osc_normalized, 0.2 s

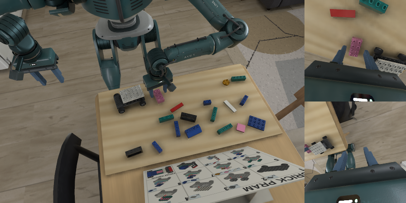R 340 -271 242, 0 0 -100, -2 -100 0, 50. L 343 98 53, 0 0 -100, 22 -98 0, 53. Base. Camera 793 21 752, -50 5 -86, 18 98 -4

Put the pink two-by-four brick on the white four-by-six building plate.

[0.000, 0.000, 0.000, 0.000, 0.000, 0.000, 0.08, 0.000, 0.001, -0.020, 0.000, 0.000, 0.000, 0.03, 0.000, 0.000, 0.000]
